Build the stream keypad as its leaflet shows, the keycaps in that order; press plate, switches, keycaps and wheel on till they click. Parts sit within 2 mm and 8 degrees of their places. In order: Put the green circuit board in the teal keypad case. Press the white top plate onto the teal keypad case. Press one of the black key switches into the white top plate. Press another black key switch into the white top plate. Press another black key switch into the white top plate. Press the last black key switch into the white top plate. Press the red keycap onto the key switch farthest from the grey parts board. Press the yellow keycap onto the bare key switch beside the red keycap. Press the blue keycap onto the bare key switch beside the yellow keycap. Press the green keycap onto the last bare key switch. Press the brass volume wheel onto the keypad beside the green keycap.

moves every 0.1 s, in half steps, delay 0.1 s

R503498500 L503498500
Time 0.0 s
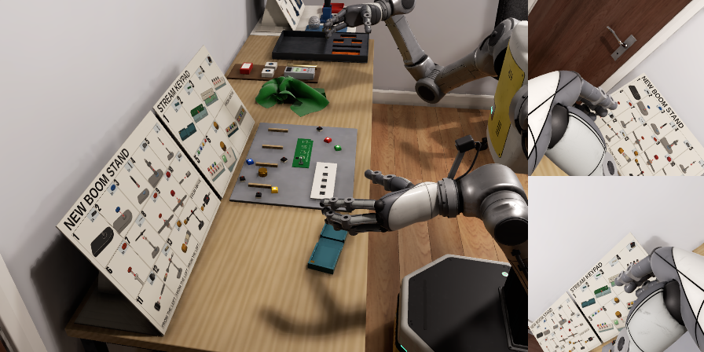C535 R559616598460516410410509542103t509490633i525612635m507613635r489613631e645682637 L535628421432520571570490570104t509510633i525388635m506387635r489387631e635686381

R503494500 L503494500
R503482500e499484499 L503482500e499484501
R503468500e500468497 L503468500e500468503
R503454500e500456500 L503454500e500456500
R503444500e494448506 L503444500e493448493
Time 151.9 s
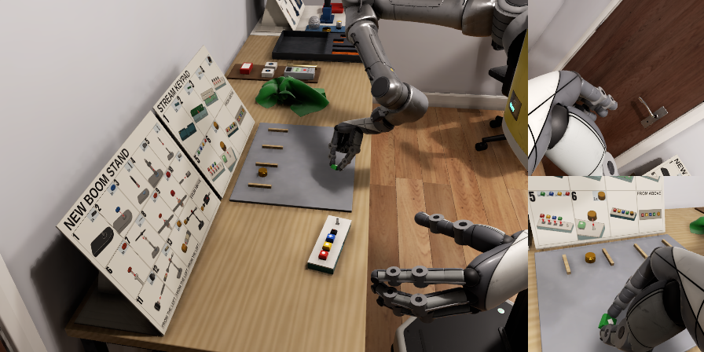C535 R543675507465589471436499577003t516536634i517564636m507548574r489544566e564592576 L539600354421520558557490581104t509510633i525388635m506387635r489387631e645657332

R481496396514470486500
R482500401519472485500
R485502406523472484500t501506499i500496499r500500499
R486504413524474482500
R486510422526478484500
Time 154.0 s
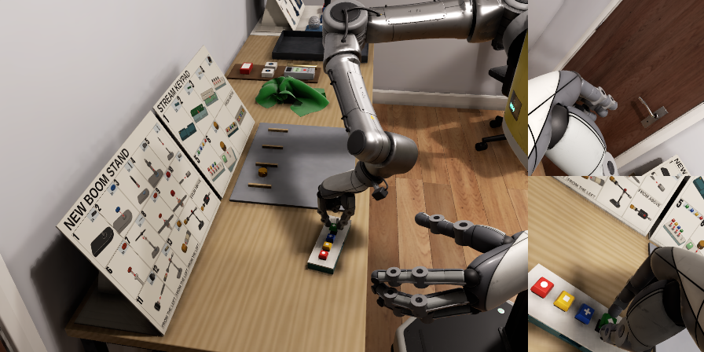C535 R536685463500600500408500539002t516537635i517564636m507548574r489544565e546593527 L539600354421520558558490581104t509510633i525388635m506387635r489387631e645658332

R501506501
R503506503
R501506501
R501506501
R501506501
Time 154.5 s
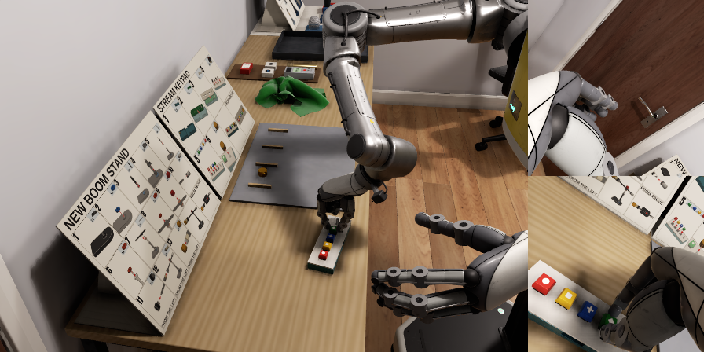C535 R536686463500600500408500539003t516537635i517564636m507548574r489544565e546594527 L539600354421520558558490581104t509510633i525388635m506387635r489387631e645658332

R501506501
R501504501
R501500501
R501496501
R501494501
R501494501
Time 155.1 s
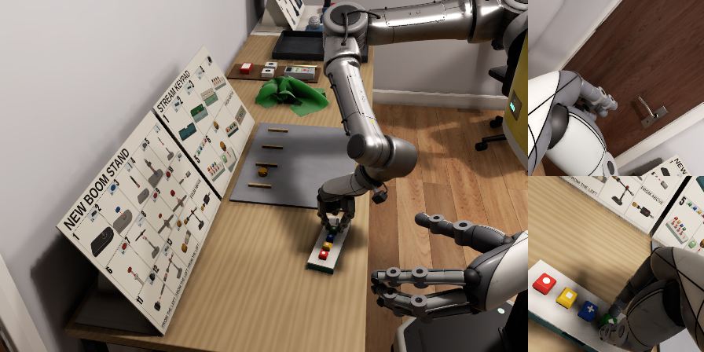C535 R536686462500600500408500539003t516537635i517564636m507548574r489544565e546594527 L539600354421520558558490581104t509510633i525388635m506387635r489387631e645658332

hold
hold
R503484503t500503499i500498499
R500472506499500501500t500499500i500501500
R493464518490504504500
R484464535481510507500t499494500i499505500m500500502r500499503
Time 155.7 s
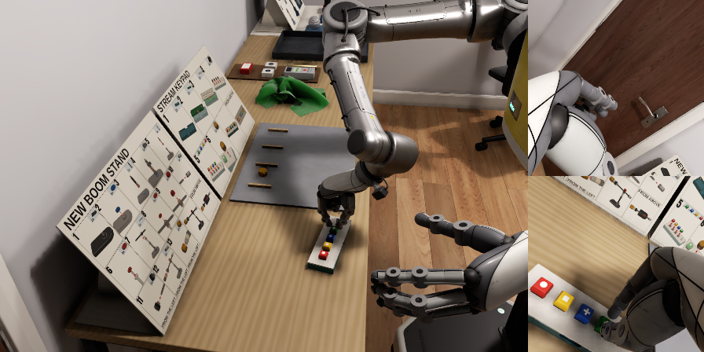C535 R536682463499600499408500539001t516538634i517563636m507548574r489544565e546590530 L539600354421520558558490581104t509510633i525388635m506387635r489387631e645658332

R473466556474516511500t499493500i499507500m500499504r500499505
R466472569471520513500t498491500i499509500
R460480577471520516500t499492500i500509500m499499503r500500503
R456486584473522518500m499500502
R451494591476524518500r500500501
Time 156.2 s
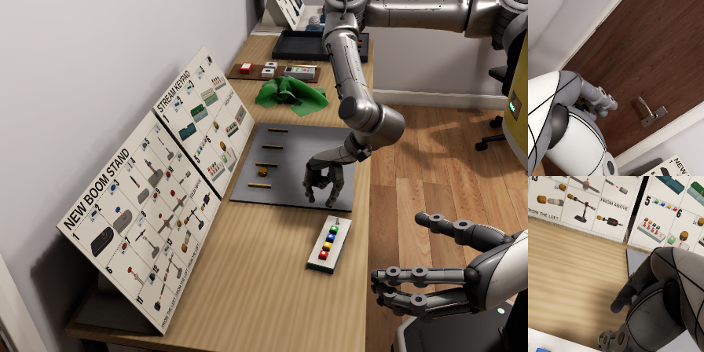C535 R526675478486596477415500553017t515527634i516574636m507546579r489543570e552588555 L539600354421520558558490581104t509510633i525388635m506387635r489387631e645658332

R448498594477524516500m500501501
R445500596483526514500
R445500596487526512500
R444500595491526508500
R444504595496526504500
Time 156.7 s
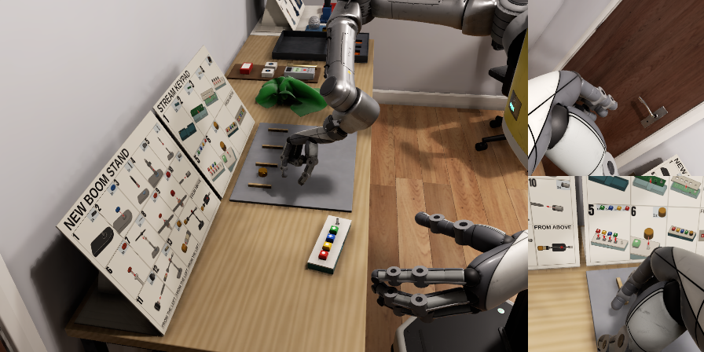C535 R512675502468589467429500570019t514526634i517576636m507547580r489543571e563589575 L539600354421520558558490581104t509510633i525388635m506387635r489387631e645658332

R443510593501528501500
R446522588504526499500
R453532575506522494500
R463536560504518493500
R479532536503514497500
